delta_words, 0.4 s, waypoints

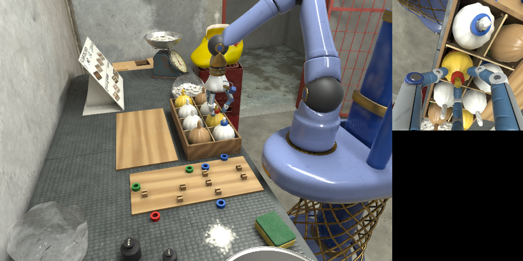R 73 516 973, 0 100 -2, -100 0 -7, 43, tips 0 -29 146, 26 15 147, -26 15 146. Base. Camera 632, -1 53 85, 100 1 0

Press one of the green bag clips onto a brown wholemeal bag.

R up 3 open 1t500500500i500500500m500500501 B500500500
